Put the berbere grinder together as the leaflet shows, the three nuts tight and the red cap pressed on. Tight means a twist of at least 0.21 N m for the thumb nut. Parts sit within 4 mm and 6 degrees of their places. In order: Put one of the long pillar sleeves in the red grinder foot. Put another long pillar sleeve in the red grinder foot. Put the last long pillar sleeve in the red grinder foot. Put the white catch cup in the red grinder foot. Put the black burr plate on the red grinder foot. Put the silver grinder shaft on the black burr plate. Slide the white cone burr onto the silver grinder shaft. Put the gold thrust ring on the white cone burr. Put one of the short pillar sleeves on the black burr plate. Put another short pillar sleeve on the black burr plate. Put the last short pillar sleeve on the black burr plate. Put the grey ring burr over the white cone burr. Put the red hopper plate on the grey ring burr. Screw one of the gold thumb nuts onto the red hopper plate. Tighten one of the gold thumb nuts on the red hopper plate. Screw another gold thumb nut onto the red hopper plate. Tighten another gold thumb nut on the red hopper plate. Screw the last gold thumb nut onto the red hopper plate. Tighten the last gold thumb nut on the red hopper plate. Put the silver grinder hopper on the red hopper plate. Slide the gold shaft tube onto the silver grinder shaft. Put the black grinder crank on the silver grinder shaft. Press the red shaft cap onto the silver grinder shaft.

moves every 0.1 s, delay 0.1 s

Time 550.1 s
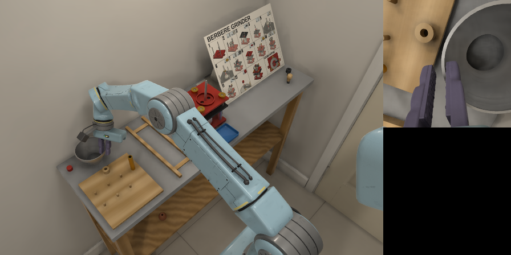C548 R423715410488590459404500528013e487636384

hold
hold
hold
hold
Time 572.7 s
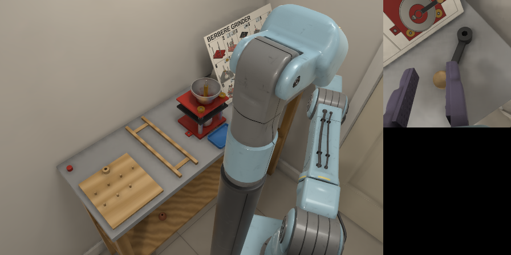C548 R614713527476558578595500530033e600660413

R502511501
R501515501
R501516500
R499513500
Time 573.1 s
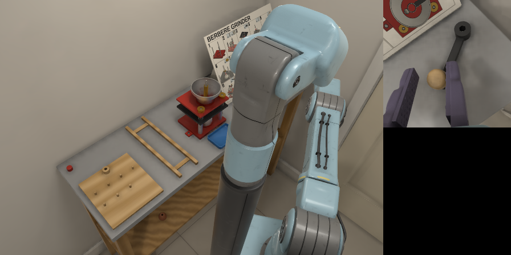C548 R615718527477558578596500529033e600664414

R497509499
R497504499
hold
hold
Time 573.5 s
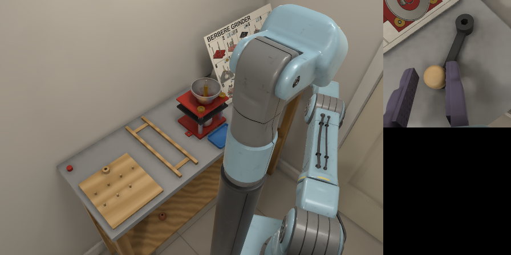C548 R614721527477558578596500529033e600666414

R500500500500500500467
hold
hold
hold
hold
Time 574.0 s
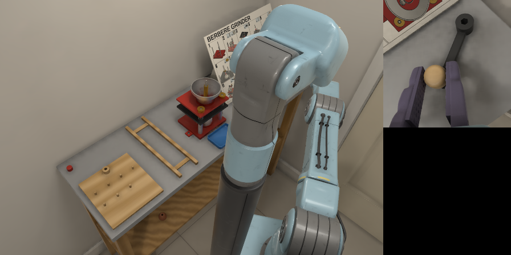C548 R614721527477558578596500529023e600666414

hold
hold
hold
R500491500
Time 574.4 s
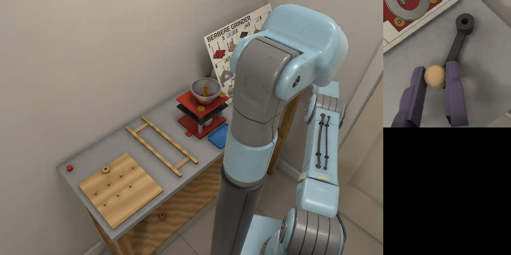C548 R614721527477558578596500529022e600666414

R499484498
R492483490500496500500
R484487481500493500500
R478490472500490500500
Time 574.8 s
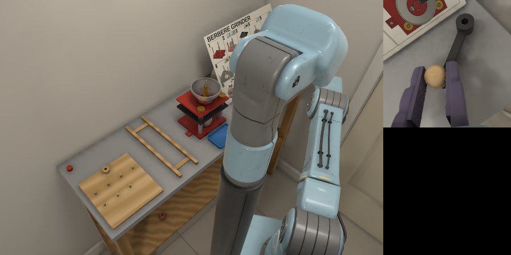C548 R612716525475558578595499531022e601658413

R472492465500487500500
R468495461500486501500
R466497460499486501500
R468501461499486500500
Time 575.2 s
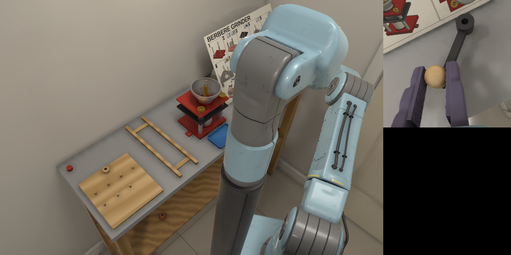C548 R601713511462557573588499547022e609640406

R469503461500485500500
R473506465500487500500
R477509471500490500500
R484512481500493501500
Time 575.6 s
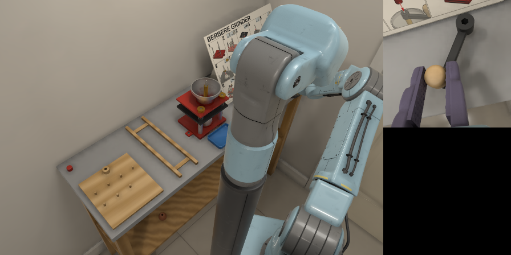C548 R588713495448558563577499564022e615632399

R493514490499496501500
R497511497e505509501
Re504505500
hold
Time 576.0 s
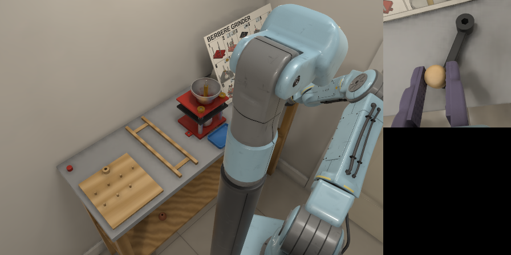C548 R583719489444558559572500569022e617634399

R501500500
hold
R500504499500501500500
R500508499500502500514
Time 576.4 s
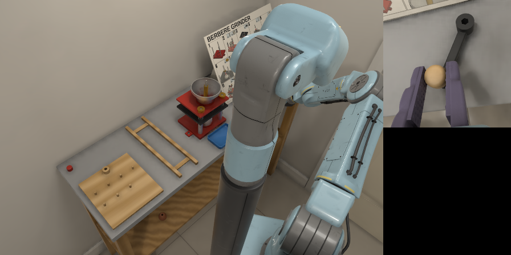C548 R583719489444558559573500569022e618634399

R500507499500502500507
R500503500
hold
hold
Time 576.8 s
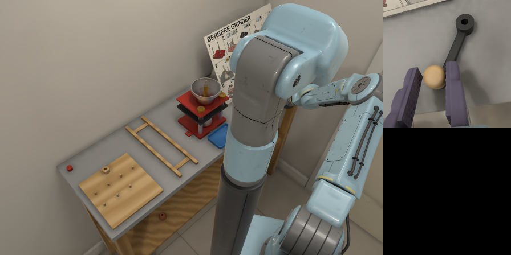C548 R583721489445558560574500567029e619636398

hold
R501493501
R501486502500500499500
R500484503498502497500
R499487504495505496500
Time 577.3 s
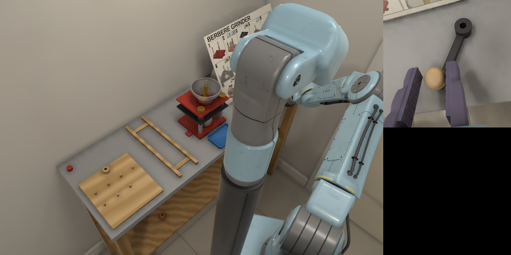C548 R584718489446558561574500567029e618634398

R499493505491508494500
R499499506489510492490
R498501508489511492500
R499502507489511492500
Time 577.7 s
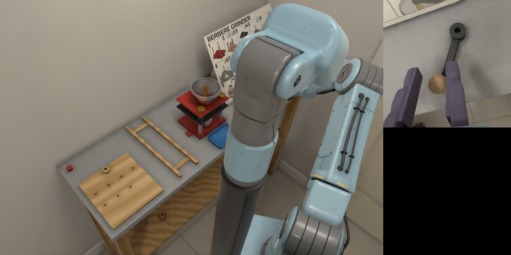C548 R583715491457569558581500559026e604624401

R499503506488510493500
R499503507487511493500
R499505507487511493500
R498505506487511494500
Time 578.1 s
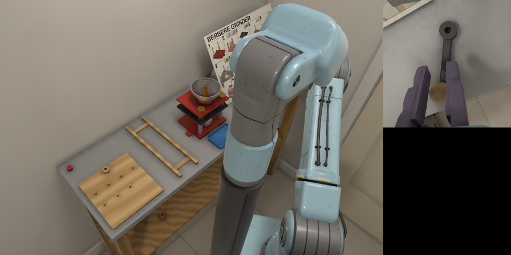C548 R583716494474583550589500545019e582622407

R498505506487511495500
R498506506487510495500
R498506505488509496500
R498506503490508497500
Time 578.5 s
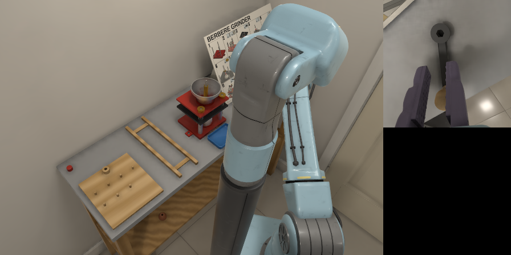C548 R582718497488593536595500531019e565630412

R500507502493506498500
R500507502496503498500
R500504501498502499500
hold
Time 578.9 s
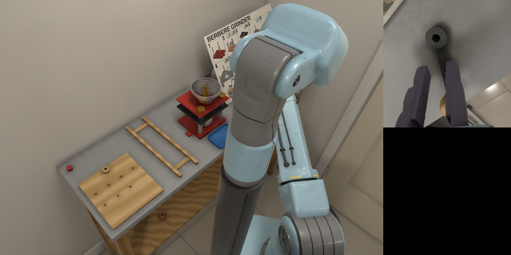C548 R582721498494597526598500522019e560638414

R500500500
hold
R500502500
R501509500
R501516501
